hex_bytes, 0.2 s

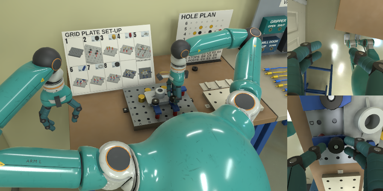R 152 694 803, 1 100 0, -21 0 98, 35, tips 0 -26 146, 12 25 147, -12 25 147. L -245 600 560, 0 100 0, 92 0 40, 54, tips 0 36 145, 12 -34 146, -12 -35 146. Base. Camera 787, 2 65 76, 100 -3 0

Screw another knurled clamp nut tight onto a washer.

8008008007F17FC2C7B97800800800800800800800800800800800800800800800929800800800800800800800800800800800800
